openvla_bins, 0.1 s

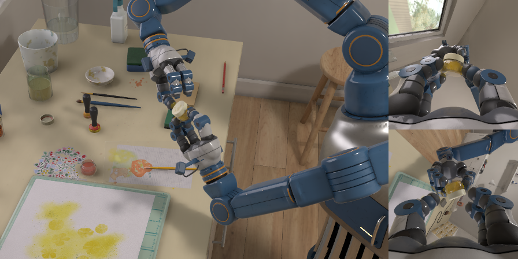R -44 -80 1481, 34 90 -27, 37 -39 -84, 44, tips 0 -34 116, 15 32 117, -15 33 117. L -14 -22 1466, -44 -90 0, 49 -24 -84, 27, tips 0 25 116, 15 -24 117, -15 -24 118. Camera 1142, 5 -78 -63

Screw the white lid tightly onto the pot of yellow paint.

127 127 127 137 133 127 98 128 128 128 128 128 128 128 128 128 128 128 128 127 126 128 26 128 128 128 128 128 128 128 128 128
